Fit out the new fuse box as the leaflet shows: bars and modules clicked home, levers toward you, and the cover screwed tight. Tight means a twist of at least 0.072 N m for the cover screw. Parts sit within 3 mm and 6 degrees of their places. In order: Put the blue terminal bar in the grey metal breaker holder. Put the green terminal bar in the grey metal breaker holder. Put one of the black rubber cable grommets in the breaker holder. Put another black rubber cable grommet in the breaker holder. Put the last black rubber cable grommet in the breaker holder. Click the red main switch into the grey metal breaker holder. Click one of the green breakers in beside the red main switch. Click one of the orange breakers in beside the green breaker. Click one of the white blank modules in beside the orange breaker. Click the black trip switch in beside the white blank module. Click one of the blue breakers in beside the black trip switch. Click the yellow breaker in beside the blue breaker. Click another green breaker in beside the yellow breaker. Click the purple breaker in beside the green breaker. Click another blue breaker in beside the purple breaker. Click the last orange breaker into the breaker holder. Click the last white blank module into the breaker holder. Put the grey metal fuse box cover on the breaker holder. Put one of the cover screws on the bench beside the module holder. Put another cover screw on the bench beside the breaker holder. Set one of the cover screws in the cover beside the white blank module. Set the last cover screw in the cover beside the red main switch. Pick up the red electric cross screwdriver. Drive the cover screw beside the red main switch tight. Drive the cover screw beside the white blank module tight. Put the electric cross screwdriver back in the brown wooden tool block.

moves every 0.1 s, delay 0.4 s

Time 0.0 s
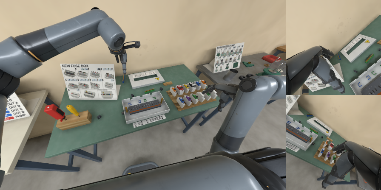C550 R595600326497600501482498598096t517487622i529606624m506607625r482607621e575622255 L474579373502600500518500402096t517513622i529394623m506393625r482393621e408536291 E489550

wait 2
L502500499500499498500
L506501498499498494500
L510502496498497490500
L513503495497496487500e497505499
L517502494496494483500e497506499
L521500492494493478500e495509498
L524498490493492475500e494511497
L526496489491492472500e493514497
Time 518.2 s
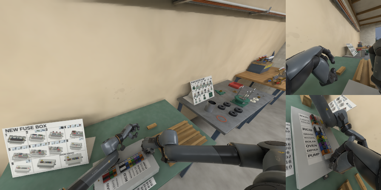C535 R510658324498600499408499539005t517535623i524556624m506559624r487541559e611585284 L493655357574561528487554417004t517468607i525439609m506456575r487460567e416619247 E486534

Ri500504501
Ri500504501
hold
Ri500505502
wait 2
R498497500
R498494500
R498491499
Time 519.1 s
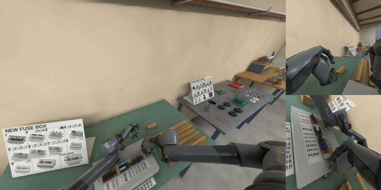C535 R510658324498600499408499539009t517535623i525560624m506560625r487541561e611585284 L493655357574561528487554417004t517468607i525439609m506456575r487460567e416619247 E486534

R500491499
R500491500i500499500r500499501
R501491500t500499500i500497499r500499503
R500492500r500499504
R500493500
R501495501t500499500r500500502
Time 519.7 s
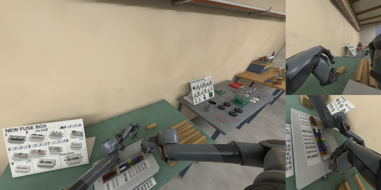C535 R510654324498600499408498539011t517535623i525564626m506560625r487541561e612582284 L493655357574561528487554417004t517468607i525439609m506456575r487460567e417619247 E486534

Rr500500502
R500500500
hold
hold
hold
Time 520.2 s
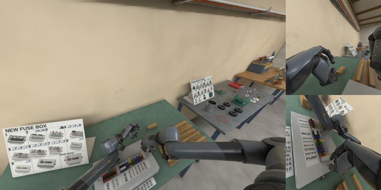C535 R510650324498600499408499539010t517534623i525561625m506560625r487540566e613580285 L493655357574561528487554417004t517468607i525439609m506456575r487460567e417619247 E486534

R499500499t500498501i500502501
Rt499489502i501513503m500494494
Rt499473502i502529502m500483476
Rt500462499i504537499m500485462
Rt501465496i503531496m500493462
Rt501478496m500499478
Rm500499491
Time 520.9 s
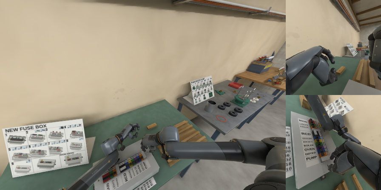C535 R510651324498600499408499539024t516522625i526574628m506552616r487540567e612581285 L493655357574561528487554417004t517468607i525439609m506456575r487460567e416619247 E486534

Rm500500495
Rm500500496
hold
hold
hold
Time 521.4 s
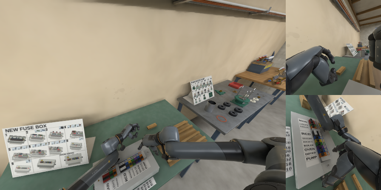C535 R510651324498600499408498539068t517488622i529602625m506543578r487540567e612581285 L493655357574561528487554417004t517468607i525439609m506456575r487460567e416619247 E486534

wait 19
Rt500512502i500495501 L496499499498499502500
Rt500516500i499490500 L492498497495497504500
Rt500516496i499490500 L488497495492496506500
R500500501t500513491i499493499 L486497493489494508500
R501500504500502500500t500513486i500493493 L484497493488493510500
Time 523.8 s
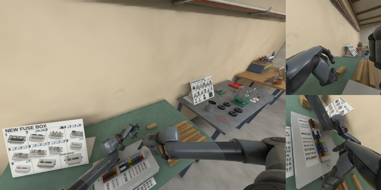C535 R510651324498600499408498539066t517490622i529601625m506544575r487540567e612581285 L492655357574562528487553416004t517468607i525439609m506456575r487460567e415619247 E486534

R503500509500505500500t500512489i499489487 L483497493487493510500
R505500515500509500500t500510493i499489485 L483497494488494510500e472466517
R507500520500513500500t500509498i499490490e499503500 L484498494488494510500e476465518
R507500523500514500500t500511499i499490496 L484498494488493510500e481466518
R507501523500514500500t500504500i499490499 L484498493487493509500
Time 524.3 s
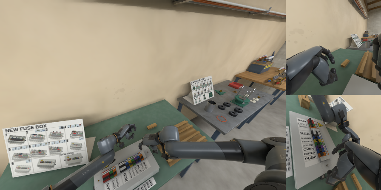C534 R510651326498600499409499542032t517515610i527583619m506544575r487540567e612581285 L484654354561576522491534406004t517468607i525439609m506456575r487460567e402609249 E486534

R507501522500514500500i500494499 L483497494487494510500
R507501522501514500500t500501500i500495500 L483498494488494510500
R506503521500514500500t500499500i500499500 L487498495490495508500
R502505519500513500500t500499499i500496499m500500498r500500498 L491499496493497506500
R498509516500513501500t500501500i500497500m500501500r500501500 L496498499496498503500
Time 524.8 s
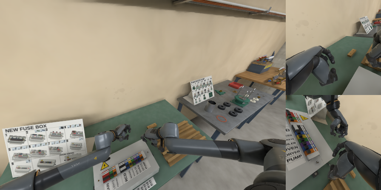C535 R514651337497600499422499563014t517525608i526568609m506544575r487540567e611584284 L474653350544589510499511401004t517468607i525439609m506456575r487460567e392592258 E486534

R495513513500513501500t500500499i500499500m500501500r500501500
R493514510499513501500t500503499i500498499m500500499r500500499 L500500500
R493515509499512501500t500503500i500499500m500500501r500499500
R495516506500508501500t500502500i500498500m500499500
R497516502i500501501m500500501r500500501
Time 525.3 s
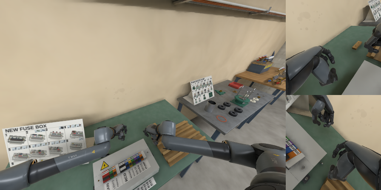C535 R514655346496600499440499580012t517526608i526564609m506544574r487541566e607592284 L470653348536593502505500400004t517468607i525439609m506456575r487460567e391586261 E486534

R498516500500501500500t500501500i500499500
R498517500i500501500
R498517499
R499516499
R499517498
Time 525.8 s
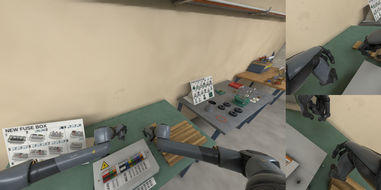C535 R512663349495600498451499587009t518528607i525563609m506544575r487540567e601601283 L470653348536593502505500400004t517468607i525439609m506456575r487460567e391586261 E486534

R499517499
R499513499
R499508499
R499504499
hold
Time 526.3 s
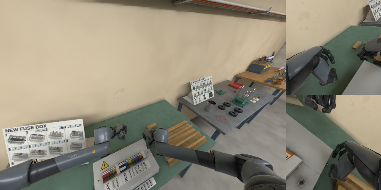C535 R511673348495600498451499587008t518529607i525564609m506544575r487540567e598605282 L470653348536593502505500400004t517468607i525439609m506456575r487460567e391586261 E486534

R500500500
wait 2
R500503500501500500500
R499506499
R498509499
R498509499500500499500
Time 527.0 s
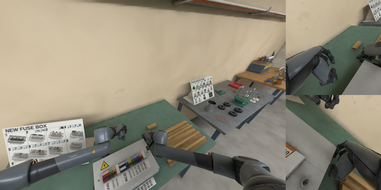C535 R511675348495600498451499587008t518529607i525564609m506544575r487540567e597606281 L470653348536593502505500400004t517468607i525439609m506456575r487460567e391586261 E486534

R499508499
R499506500e498501502
R500505500
R500503501
R500501500
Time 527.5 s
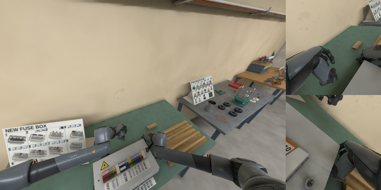C535 R510679348496600499451499587008t518529607i525564609m506544575r487540567e595608280 L470653348536593502505500400004t517468607i525439609m506456575r487460567e391586261 E486534

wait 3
Rt500504500i500495500
hold
Rt500504500
Ri500495500
Rt500502500i500495500
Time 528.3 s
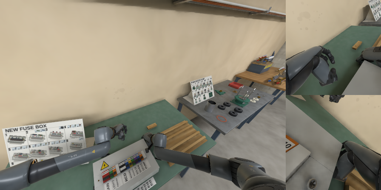C535 R510680348496600499451499587008t518529607i525563609m506544575r487540567e595608281 L470653348536593502505500400004t517468607i525439609m506456575r487460567e391586261 E486534

Rt500502500i500495500
Rt500503500i500495500
Rt500499500i500499500
Rt500501499i500499499m500500499r500500499
Ri500499498m500500497r500500497
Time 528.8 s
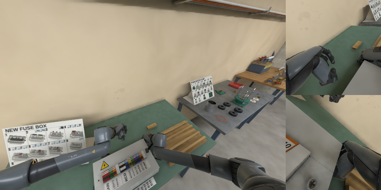C535 R510680348496600499451499587000t518534607i525555609m506544575r487540567e595608281 L470653348536593502505500400004t517468607i525439609m506456575r487460567e391586261 E486534

Rt501504499i500497499
Rm500500497r500500497
Rt500503499m500500497r500500497
Rt500503499m500500497
Rm500500497r500501498
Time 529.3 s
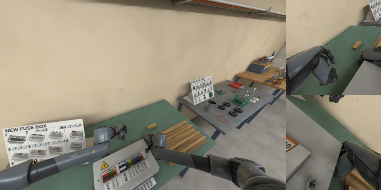C535 R510680348496600499451499587000t517534607i525553608m506544573r487540565e595608281 L470653348536593502505500400004t517468607i525439609m506456575r487460567e391586261 E486534

Ri500497498r500501498
Rm500500498
hold
R501500501
R501499502
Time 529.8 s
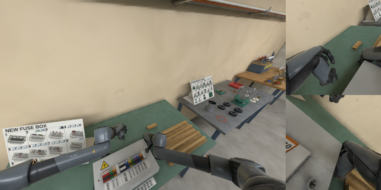C534 R510680348496600499451499587000t517536607i524553609m506544569r487541561e595608281 L470653348536593502505500400004t517468607i525439609m506456575r487460567e391586261 E486534

R501498502
R501498504501502500500i500499500
R501499506501504499500m500500501
R500500506500505499500t500501500r500500501
R500500507500505499500i500498499
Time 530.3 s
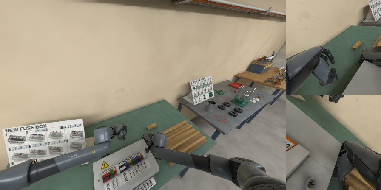C535 R510680349496600499451499587000t517537607i524551608m506544567r487541560e595608281 L470653348536593502505500400004t517468607i525439609m506456575r487460567e391586261 E486534

R501500507501504499500m500500501
R501499507501504500500
R501500506500505500500
R500500505500504500500
R500500504500503500500
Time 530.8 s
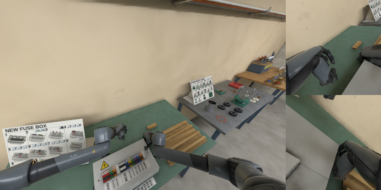C535 R511680352497600500457499590000t517537607i524551608m506544568r487541561e593610281 L470653348536593502505500400004t517468607i525439609m506456575r487460567e391586261 E486534

hold
hold
hold
R499500502500503499500
R498500505500506500500
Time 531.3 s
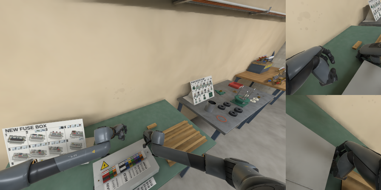C535 R511680354497600500464499593000t517537607i524551608m506544569r487541561e591611281 L470653348536593502505500400004t517468607i525439609m506456575r487460567e391586261 E486534

R497499508501509500500
R498500509500511500500
R498500510500511500500
R498500511500511500500
R498500510500511500500
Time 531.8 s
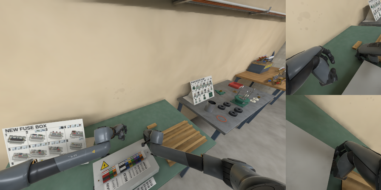C535 R511680356498600501471498596000t517537607i524551608m506544569r487541561e588613281 L470653348536593502505500400004t517468607i525439609m506456575r487460567e391586261 E486534

R497499510500511500500
R498499509501510499500
R498499507501508499500e490501505
R499500503500505500500
hold
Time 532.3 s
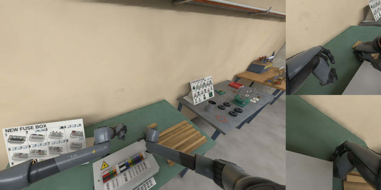C535 R509680362497600501492499600000t517537607i524551608m506544569r487541561e581616282 L470653348536593502505500400004t517468607i525439609m506456575r487460567e391586261 E486534

hold
hold
R500501500
R500502500
R500502500
hold
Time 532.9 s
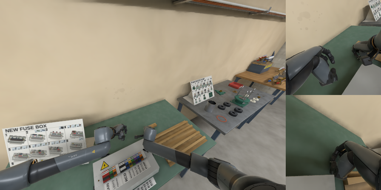C535 R509680363498600502500498600000t517537607i524551608m506544569r487541561e578617284 L470653348536593502505500400004t517468607i525439609m506456575r487460567e391586261 E486534

hold
hold
Ri500499500
Rt500499500i500501500
Rt500498500i500502500
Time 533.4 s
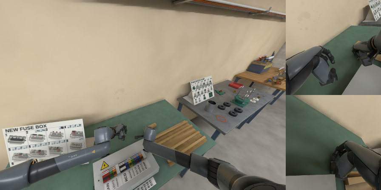C535 R509680363498600502500498600000t517537607i524551608m506544569r487541561e578617284 L470653348536593502505500400004t517468607i525439609m506456575r487460567e391586261 E486534

Rt500497500i500503500
Rt500496500i500505500m500500501r500500501
Rt500493500i501510500m500500503r500499503
Rt500496501m500500504r500499504
Rm500500504r500499504
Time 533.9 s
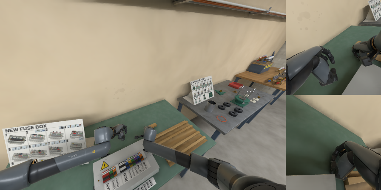C535 R509681363498600501499498600000t517535607i524553608m506544569r487541561e578617284 L470653348536593502505500400004t517468607i525439609m506456575r487460567e391586261 E486534

Ri500502501m500500503r500500503
Rm500500502
hold
Rm500500501
hold
Rt501500500
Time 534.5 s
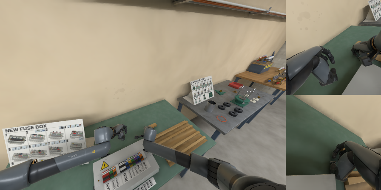C535 R509680363498600502499498600007t517530608i525563609m506544575r487540566e578617284 L470653348536593502505500400004t517468607i525439609m506456575r487460567e391586261 E486534

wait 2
R500497500
R500493500
R500489500
R500486500
R501484501500499501500t499500500
R503483503499498503500
R505483506498495507500
R507482510498492510500
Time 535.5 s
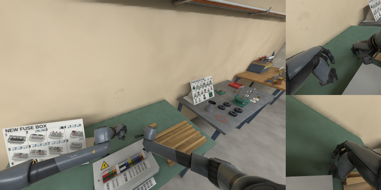C535 R509677363498600502499498600007t518530608i525563609m506544575r487540566e579616284 L470653348536593502505500400004t517468607i525439609m506456575r487460567e391586261 E486534

R508481513498490513500
R509479515498489514500
R509479515497489514500
R509480515497490514500
R508480515497490514500e517476512
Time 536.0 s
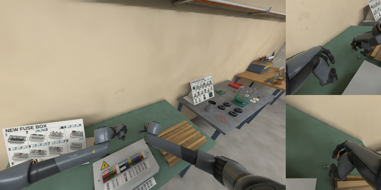C535 R511668367487599498490500600007t517530608i525563609m506544575r487540566e587612285 L470653348536593502505500400004t517468607i525439609m506456575r487460567e391586261 E486534

R508481515497489514500
R509485516496490514500
R510489517495490513500
R510491517494490512500
R509492517493489512500
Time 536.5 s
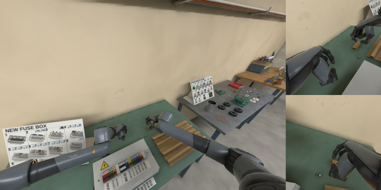C535 R515657375463592488471500596007t517530608i525563609m506544575r487540566e596600290 L470653348536593502505500400004t517468607i525439609m506456575r487460567e391586261 E486534

R508493517493489512500
R507492516494490512500
R506494513495491510500
R504495509496493507500
R501497504498496504500
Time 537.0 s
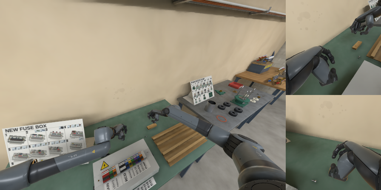C535 R520652384447579471453501588007t517530608i525563609m506544575r487540566e591595299 L470653348536593502505500400004t517468607i525439609m506456575r487460567e391586261 E486534

hold
hold
hold
hold
Rt500497504i500505506m500500504
